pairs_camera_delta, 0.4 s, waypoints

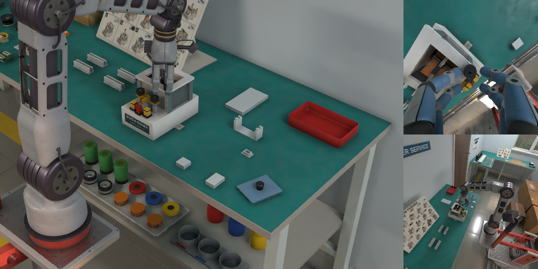R -112 -137 1773, -9 81 58, 8 59 -80, 34, tips 18 -25 147, 18 25 146, -18 25 147, -18 -25 147. Base. Camera 1100, 2 -80 -59

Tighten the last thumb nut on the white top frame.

position x=+3 y=+5 z=-5 rotation rx=+0.5 ry=-19.9 rz=-14.7 grip=-1 thumb thumb_x=+0 thumb_y=-1 thumb_z=-1 index index_x=+0 index_y=+1 index_z=+0 middle middle_x=+0 middle_y=+0 middle_z=+0 ring ring_x=+0 ring_y=+0 ring_z=+0 | base forward=+0 left=+0 turn_left=+0.0
